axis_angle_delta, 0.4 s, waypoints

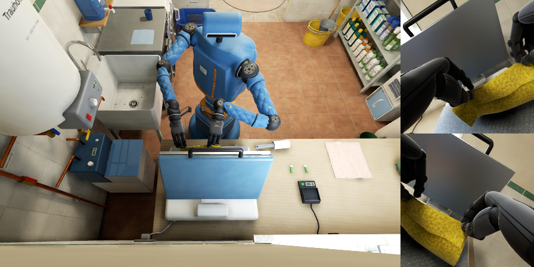R 626 273 1076, 28 57 -77, 52 58 62, 0, tips 18 43 122, 24 53 123, 6 58 124, -13 52 121. L 524 373 1075, 52 26 -81, -59 -57 -57, 0, tips 17 -37 124, 24 -56 125, 6 -44 74, -13 -40 65. Camera 883 652 2075, -33 -32 -89, -70 71 0

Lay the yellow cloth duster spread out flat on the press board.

right position: -2.7 -2.6 -4.6; rotation: -0.83 0.53 0.15 12.6; thumb: 0.0 0.5 -0.2; index: 0.0 -0.3 -0.1; middle: 0.0 -0.2 -0.2; ring: 0.0 -0.1 0.0
left position: -2.5 -2.6 -4.7; rotation: -0.52 0.84 -0.15 12.5; thumb: 0.0 -0.2 0.0; index: 0.0 0.2 -0.1; middle: 0.0 0.0 0.0; ring: 0.0 0.0 0.0
